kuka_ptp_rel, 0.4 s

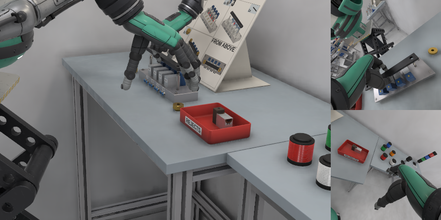R joints 86 73 -66 142 -115 80 -121, 410 -170 187, 0 0 -100, 99 17 0, 96, tips 15 -12 123, 21 106 124, 4 106 125, -13 107 122, -28 104 102. L joints 111 60 -115 84 125 -104 -134, 424 342 92, -3 -1 -100, 91 42 -3, 6, tips 17 -32 124, 18 -61 125, 7 -45 62, -11 -43 56, -22 -41 51. Torso joints 219. Camera 410 -1021 466, 1 93 -36, 100 -1 2

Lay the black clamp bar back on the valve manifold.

R: PTP_REL {A1 0.01, A2 -0.04, A3 0.00, A4 0.02, A5 -0.01, A6 0.05, A7 0.04}
L: PTP_REL {A1 -0.31, A2 0.37, A3 0.10, A4 0.32, A5 -0.08, A6 0.59, A7 -0.37}
L: GRIP(0.0)
